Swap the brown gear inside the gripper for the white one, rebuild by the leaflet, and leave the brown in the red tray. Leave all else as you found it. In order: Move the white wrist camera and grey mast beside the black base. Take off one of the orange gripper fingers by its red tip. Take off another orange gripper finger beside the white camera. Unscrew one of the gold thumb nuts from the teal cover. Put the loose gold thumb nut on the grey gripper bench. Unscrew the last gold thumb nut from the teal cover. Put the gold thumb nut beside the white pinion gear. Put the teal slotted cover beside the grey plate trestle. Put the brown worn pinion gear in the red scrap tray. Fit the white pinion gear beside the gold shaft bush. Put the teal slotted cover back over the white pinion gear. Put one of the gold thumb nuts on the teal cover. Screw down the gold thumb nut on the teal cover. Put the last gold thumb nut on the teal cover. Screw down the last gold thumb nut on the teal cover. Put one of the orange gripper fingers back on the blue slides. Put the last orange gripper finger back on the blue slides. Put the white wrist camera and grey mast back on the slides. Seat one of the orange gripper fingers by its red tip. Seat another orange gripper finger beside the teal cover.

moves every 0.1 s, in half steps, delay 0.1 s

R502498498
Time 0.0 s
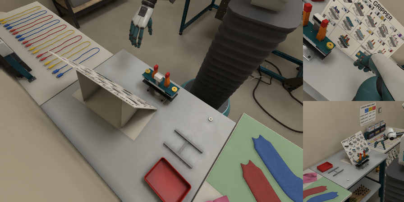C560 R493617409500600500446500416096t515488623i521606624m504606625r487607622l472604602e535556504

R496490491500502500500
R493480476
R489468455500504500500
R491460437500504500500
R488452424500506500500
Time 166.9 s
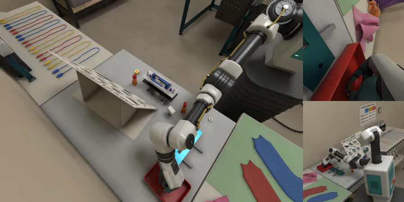C560 R515657251464584459574499433008t515530624i515562625m506544565r490541558l479540553e570615339

R504496499t500496500i500504500
R504494501i500504500m500500501r500500501l500500501
R504478501i500503500m500499505r500498503l500500503
R503460505
R508448508502498500500m500500504r500498503l500500503
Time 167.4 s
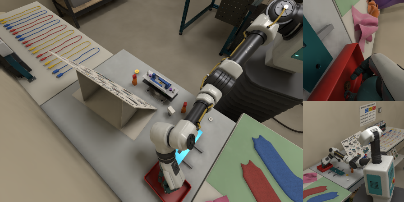C560 R515655250464584459574499433014t515526624i516567625m506543567r490540560l478540554e570615339

R515450518502498498500m500501504r500500502
R532456532505500495500r500500502l500500502
R548462552508500492500r500500502
R567472568512498490500m500500502r500500502l500500502
R577482580515498489500r500500502
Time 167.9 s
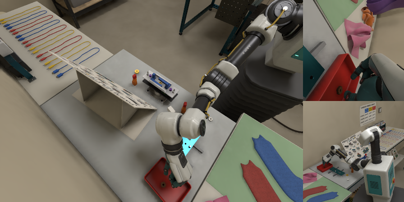C560 R522645258467587463574500433015t515526624i516568625m507544572r490539563l478540557e570620344

R581490587518498485500m500500502r500501503l501499502
R581492587518500483500
R582496584518500482500
R584502582518498482500
R582506584520498482500
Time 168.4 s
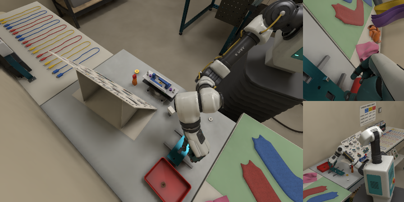C560 R541644278477594475575500434015t515525624i516568625m507544574r490540566l479539560e571634359

R579510589520498482500
R577514589520498482500
R577516587518498483500
R580518585518498483500
R578518583516498485500
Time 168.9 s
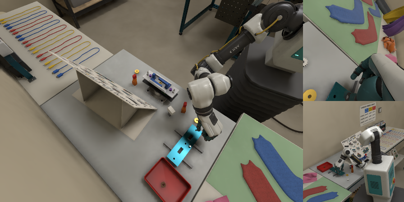C560 R560647300490599489576501435015t515525624i516568625m507544574r490540566l479539560e570641377

R571520577515498487500
R561522569513500488500
R544524551508500490500
R530524533506500493500
R517516516
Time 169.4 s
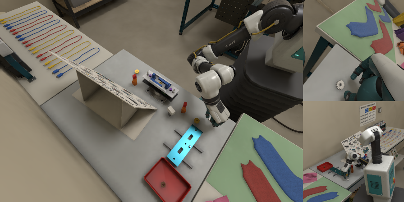C560 R574653316499600499576500435015t515525624i516568625m507544574r490540566l479539560e568640398

hold
hold
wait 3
R500498498
hold
hold
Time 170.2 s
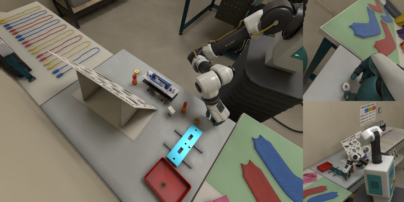C560 R575655317500600500576500435015t515525624i516568625m507544574r490540566l479539560e569641401

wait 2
Rt500496501i499506501
Rt500485502i499518502
Rt499472501i499530500
Rt500468498i500530497
Rt500476497i501520496
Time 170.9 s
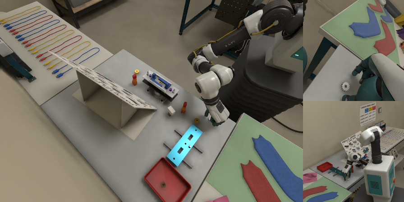C560 R575655317500600500576500435038t515512626i514586627m507544574r490540566l479539560e569641400

hold
hold
hold
Rt500504501i500493502
Rt500511501i500481497
Rt500514501
